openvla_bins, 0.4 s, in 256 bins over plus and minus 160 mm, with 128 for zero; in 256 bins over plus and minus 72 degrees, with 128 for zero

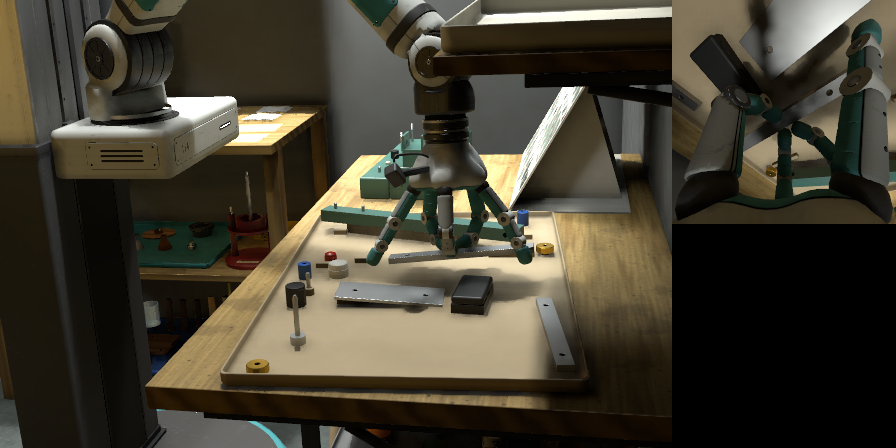R 153 39 1230, 7 98 17, 22 -19 96, 18, tips 0 -17 133, 100 -32 140, 9 15 133, -10 15 133, -94 -31 143. Base. Camera 438, -6 -96 -29

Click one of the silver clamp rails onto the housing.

129 125 128 128 128 127 5 128 128 128 128 128 128 129 127 128 128 128 128 131 129 130 128 128 128
